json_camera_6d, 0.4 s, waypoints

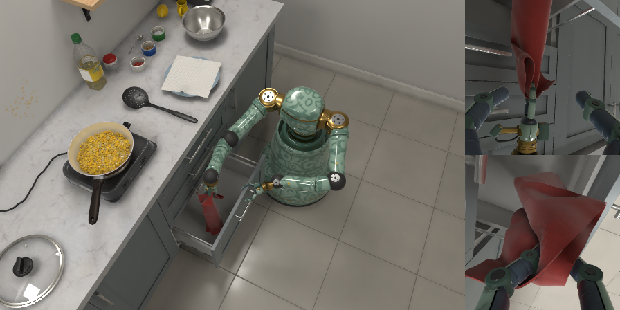R -103 188 1789, -6 56 83, 100 10 1, 0, tips 0 -1 97, 0 6 99. L 56 181 1786, -86 37 35, 14 83 -54, 49, tips 0 30 96, 0 -30 97. Camera 2193, -3 -54 -84
{"right": {"position": [-0.103, 0.188, 1.789], "rotation": [0.076, -0.824, 0.562, 0.995, 0.096, 0.006], "gripper": 0.000, "thumb": [0.000, -0.001, 0.097], "index": [0.000, 0.006, 0.099]}, "left": {"position": [0.056, 0.181, 1.786], "rotation": [0.493, 0.413, 0.766, 0.139, 0.831, -0.538], "gripper": 0.049, "thumb": [0.000, 0.030, 0.096], "index": [0.000, -0.030, 0.097]}}

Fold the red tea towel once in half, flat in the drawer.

{"right": {"position": [-0.103, 0.188, 1.789], "rotation": [0.076, -0.824, 0.562, 0.995, 0.096, 0.006], "gripper": 0.000, "thumb": [0.000, 0.020, 0.082], "index": [0.000, -0.026, 0.075]}, "left": {"position": [0.056, 0.181, 1.786], "rotation": [0.493, 0.413, 0.766, 0.139, 0.831, -0.538], "gripper": 0.050, "thumb": [0.000, 0.030, 0.096], "index": [0.000, -0.030, 0.097]}}
